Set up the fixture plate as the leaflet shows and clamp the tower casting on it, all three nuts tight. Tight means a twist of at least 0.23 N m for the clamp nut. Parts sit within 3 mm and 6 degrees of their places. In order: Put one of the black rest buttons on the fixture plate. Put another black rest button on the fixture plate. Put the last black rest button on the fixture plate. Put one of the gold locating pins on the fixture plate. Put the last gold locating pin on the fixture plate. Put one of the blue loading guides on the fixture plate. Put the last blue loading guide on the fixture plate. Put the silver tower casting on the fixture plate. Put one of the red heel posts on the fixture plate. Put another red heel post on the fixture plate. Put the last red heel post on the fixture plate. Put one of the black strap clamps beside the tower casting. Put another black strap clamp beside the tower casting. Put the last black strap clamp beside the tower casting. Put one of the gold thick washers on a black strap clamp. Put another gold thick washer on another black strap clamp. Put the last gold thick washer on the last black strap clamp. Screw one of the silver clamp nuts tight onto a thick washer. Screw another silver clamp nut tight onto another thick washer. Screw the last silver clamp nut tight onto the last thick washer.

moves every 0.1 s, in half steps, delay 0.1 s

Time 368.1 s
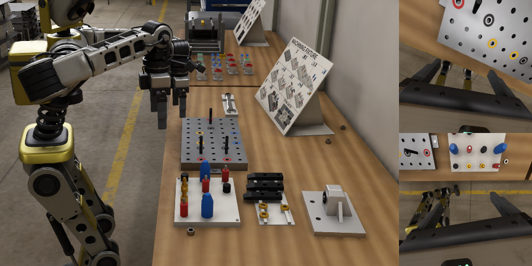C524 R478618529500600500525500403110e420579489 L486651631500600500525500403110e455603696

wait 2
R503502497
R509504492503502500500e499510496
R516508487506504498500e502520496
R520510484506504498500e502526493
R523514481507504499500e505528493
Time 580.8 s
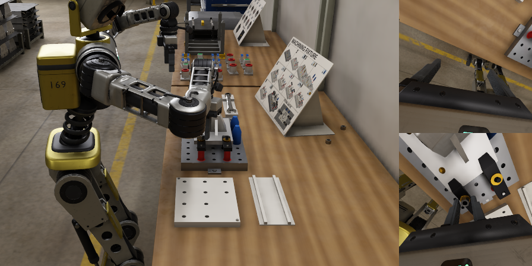C524 R506653579500600500596500473026e497607508 L473631697500600500522500402110e414596733

R500500500499382498500e501494502
R500500500499382498500
R498500501500382500500
R500500500500382500500
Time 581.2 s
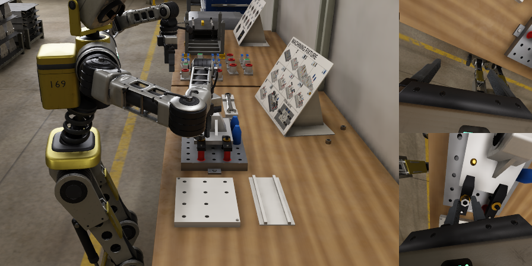C524 R506653579500600500583500556026e497606508 L473631697500600500522500402110e414596733

R500500500500382500500
R500500500500382500500e500490497
R500500500500382500500
R500498500500382500500
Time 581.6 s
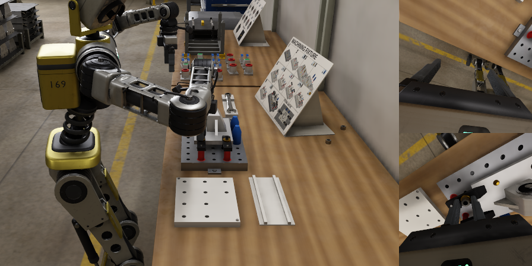C524 R506653579500600500510500599026e497606508 L473632697500600500522500402110e414596733

R500500500500382500500
R500500500500390500500
R500500500500430500500
R500500500500474500474
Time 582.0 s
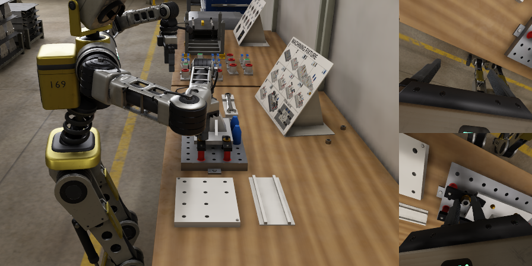C524 R506653579500600500435500576026e497605508 L473631697500600500522500402110e414596733

hold
hold
hold
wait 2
R502500499500546500500
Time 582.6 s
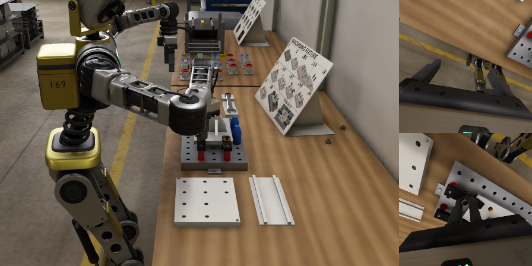C524 R506653579500600500432500573016e497605508 L473631697500600500522500402110e414596733

R502500499500594500500
R502500499500614500500e500496500
R502500499500614500500
R502500499500614500500
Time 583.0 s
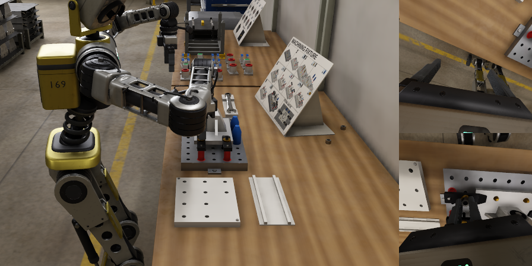C524 R506653579500600500479500598016e497606508 L473631697500600500522500402110e414596733

R502500499500614500500
R502500499500616500500
R502500499500616500500
R502500499500614500500e500498500
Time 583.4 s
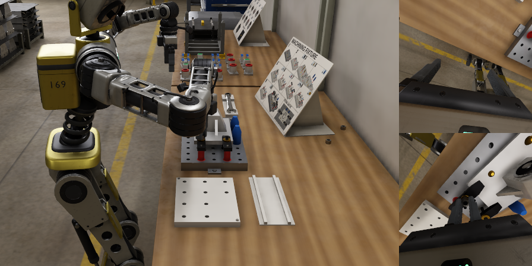C524 R506653579500600500559500581016e497606508 L473631697500600500522500402110e414596733

R502500499500614500500
R502500499500616500500
R502500499500616500500
R502500499500614500500
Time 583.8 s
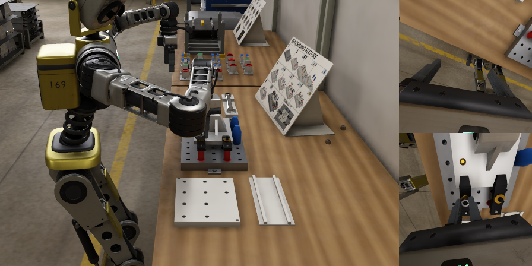C524 R506653579500600500600500510016e497607508 L473631697500600500522500402110e414596733

R502500499500614500500e500498500
R502500499500616500500
R502500499500616500500
R502500499500614500500
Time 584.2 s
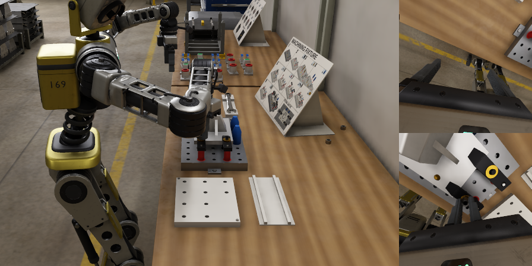C524 R506653579500600500574500432016e497607508 L473631697500600500522500402110e414596733

R502500499500612500500
R502500499500594500500
R502500499500574500500e500498500
R502500499500556500500
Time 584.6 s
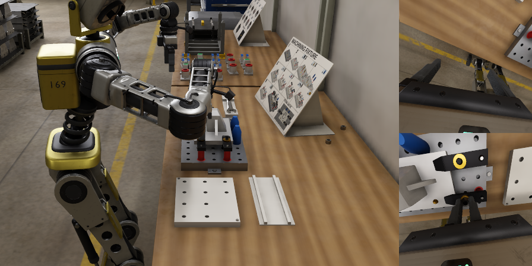C524 R506653579500600500505500400016e497608508 L473631697500600500522500402110e414596733

R502500499500544500500
R502500499500534500500
R502500499500528500500
R502500499500522500500
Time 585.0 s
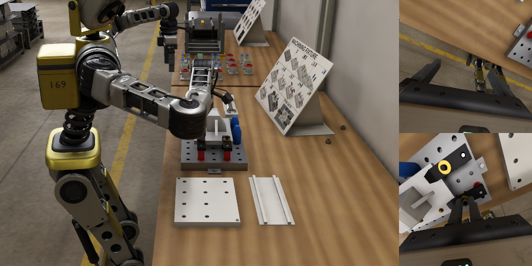C524 R506653579500600500472500404016e497608508 L473631697500600500522500402110e414596733

R502500499500516500500
R502500499500510500500
hold
hold
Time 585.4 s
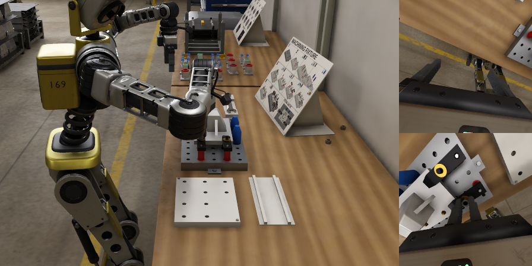C524 R506653579500600500462500407016e497608508 L473631697500600500522500402110e414596733

R502500499500504500515
R502500499500502500511
hold
hold
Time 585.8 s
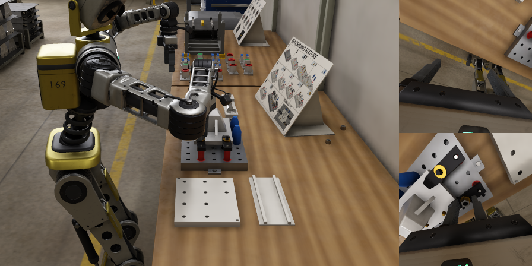C524 R506653579500600500461500408027e497608508 L473631697500600500522500402110e414596733

hold
hold
R497486500
R499472496
R504466473
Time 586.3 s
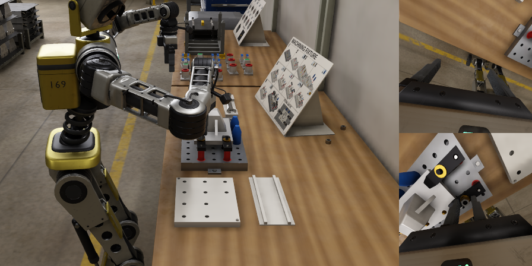C524 R506651579500600500461500408027e497608508 L473631697500600500522500402110e414596733

R511472447
R517484419
R519496403
R520502394
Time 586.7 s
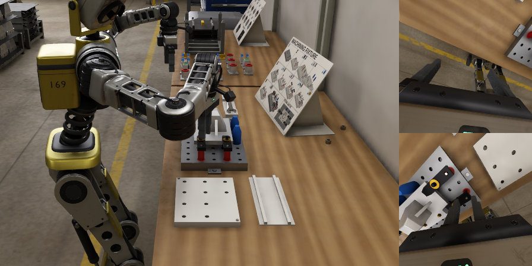C524 R509647566500600500461500408027e491605500 L473631697500600500522500402110e414596733

R520502394
R521504396
R521502396
R523502397
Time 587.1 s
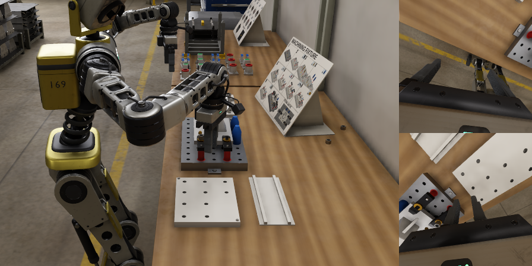C524 R513647543500600500461500408027e474602486 L473631697500600500522500402110e414596733

R520502404
R514502428
R509502454
R505500478
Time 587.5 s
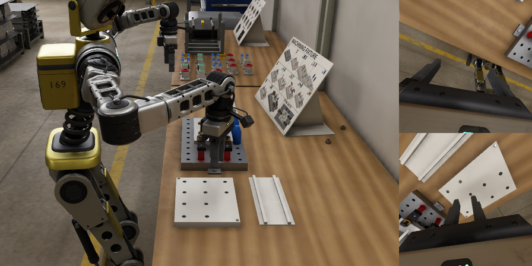C524 R517648526500600501461500408027e462599480 L473631697500600500522500402110e414596733

hold
hold
hold
B501500502
B501500510
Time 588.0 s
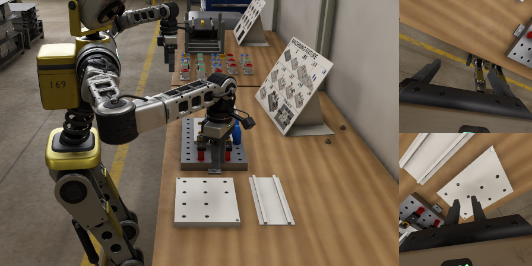C524 R517648524500600500461500408027e461599479 L473631697500600500522500402110e414596733

B502500522
R501500502 L498500501 B503500533
B504500544
R501500502 B505500553
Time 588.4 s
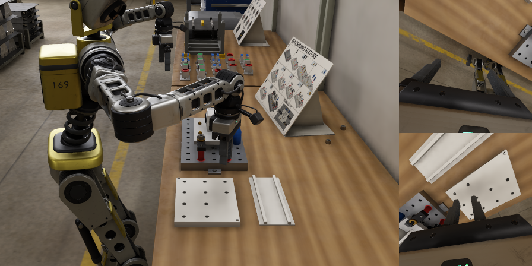C524 R524648532500600500468500405027e468599483 L467631702500600500529500404110e407596733

R500500503 L498500501 B506500561
B507501568
B507501574
B507501577
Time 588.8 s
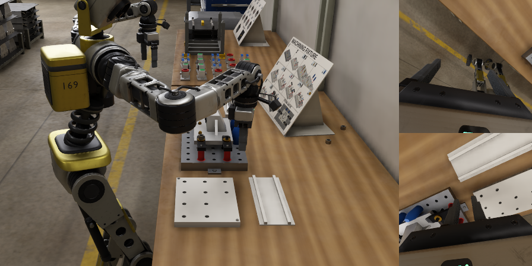C524 R537648556500600500486500401027e491599495 L450631711500600500546500411110e386596731

R500500500 B507500579
B507500579
B507500578
B507501575
